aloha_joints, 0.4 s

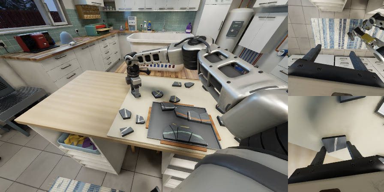R joints 99 29 -117 64 -72 74 124, 568 -229 34, 0 0 -100, -100 7 0, 66. L joints 120 91 -110 133 -84 97 -8, 289 341 115, 1 -1 -100, -77 -64 0, 92. Torso joints 429. Base. Head -29 40. Camera 114 -42 412, 67 -38 -64, -49 -87 0
[2.091, 1.594, -1.918, 2.324, -1.460, 1.694, -0.137, 0.83, 1.733, 0.511, -2.044, 1.112, -1.258, 1.283, 2.161, 0.60, 0.429, 0.000, 0.000, 0.000, -0.512, 0.699]

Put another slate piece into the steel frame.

[2.091, 1.594, -1.918, 2.324, -1.460, 1.694, -0.137, 0.83, 1.784, 0.545, -2.027, 1.167, -1.259, 1.329, 2.082, 0.50, 0.429, 0.000, 0.000, 0.000, -0.511, 0.699]
